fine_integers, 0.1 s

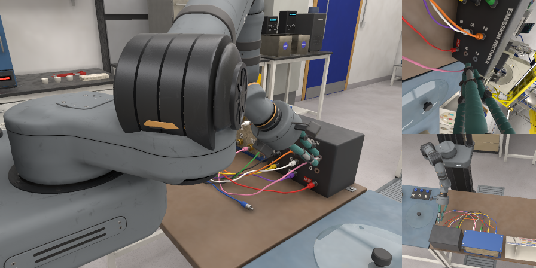R 621 26 136, 76 -11 -64, 43 82 37, 16. Base. Camera -1 -369 473, 53 76 -37, 82 -57 0
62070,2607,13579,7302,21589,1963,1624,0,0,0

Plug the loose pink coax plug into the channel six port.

62816,3719,10120,6275,21939,2581,45,-4,-6,-1
